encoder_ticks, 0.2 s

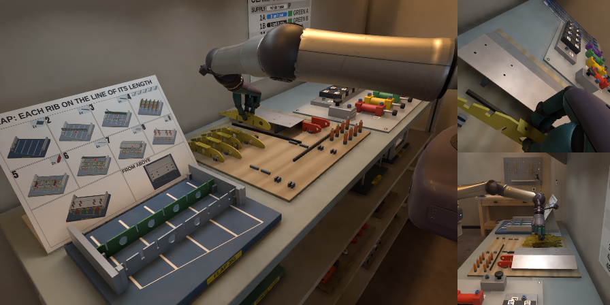R joints -19 84 -69 46 32 68 77, 721 -140 84, -1 -4 -100, 1 -100 4, 0, tips 15 40 123, 24 54 124, 6 55 124, -10 40 58, -21 40 52. Torso joints 759. Base. Camera 76 590 444, 63 -62 -46, -72 -69 -7
1827,3002,1263,2566,2409,2818,2929,0,15,40,123,24,54,124,6,55,124,-10,40,58,-21,40,52,759,0,0,2048

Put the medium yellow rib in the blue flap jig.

1753,2979,1234,2652,2372,2829,2923,0,16,47,120,22,49,122,6,51,122,-10,41,57,-21,41,51,759,0,0,2048
